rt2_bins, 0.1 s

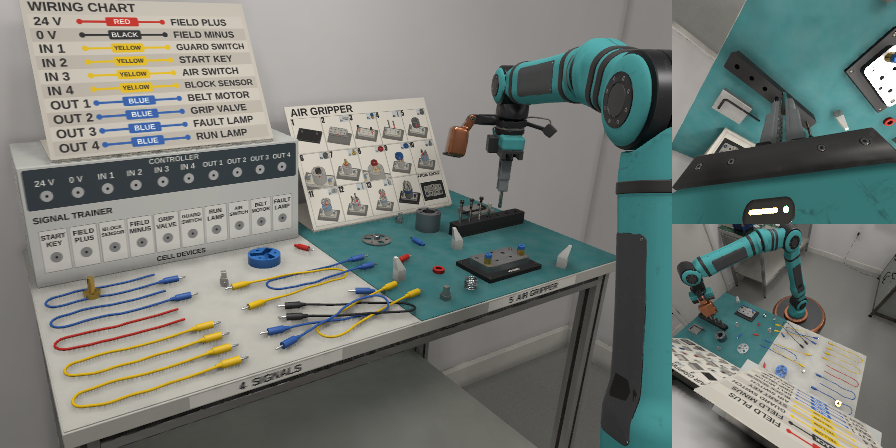R 778 -105 115, 0 0 -100, -97 24 0, 6. Base. Camera -397 497 485, 92 -17 -35, -17 -98 2

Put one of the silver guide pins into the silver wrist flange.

0 108 136 127 128 128 128 255 128 128 128
